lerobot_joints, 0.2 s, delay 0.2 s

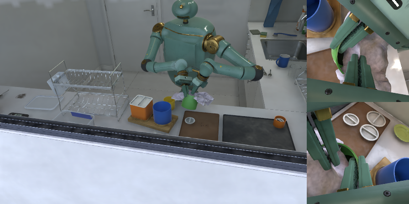R joints 62 -12 -83 99 45 -90 47, 362 252 181, 49 60 -63, 87 -27 41, 5. L joints 8 71 1 138 122 -103 -8, 321 275 192, 11 -38 -92, -99 -5 -10, 3. Torso joints 377. Base. Camera 1330 998 994, -55 -60 -57, -70 71 -7
{"right_j1.pos": 61.6, "right_j2.pos": -11.6, "right_j3.pos": -83.5, "right_j4.pos": 99.4, "right_j5.pos": 44.6, "right_j6.pos": -89.5, "right_j7.pos": 46.9, "right_grip.pos": 4, "left_j1.pos": 7.9, "left_j2.pos": 71.3, "left_j3.pos": 0.7, "left_j4.pos": 138.3, "left_j5.pos": 121.8, "left_j6.pos": -102.8, "left_j7.pos": -8.1, "left_grip.pos": 3, "t1.pos": 377.1, "forward.pos": 0.0, "left.pos": 0.0, "turn_left.pos": 0.0}

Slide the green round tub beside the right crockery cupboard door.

{"right_j1.pos": 61.7, "right_j2.pos": -11.3, "right_j3.pos": -83.5, "right_j4.pos": 99.5, "right_j5.pos": 44.6, "right_j6.pos": -89.7, "right_j7.pos": 46.6, "right_grip.pos": 0, "left_j1.pos": 8.2, "left_j2.pos": 73.1, "left_j3.pos": 1.5, "left_j4.pos": 137.7, "left_j5.pos": 124.6, "left_j6.pos": -102.9, "left_j7.pos": -8.1, "left_grip.pos": 0, "t1.pos": 377.1, "forward.pos": 0.0, "left.pos": 0.0, "turn_left.pos": 0.0}
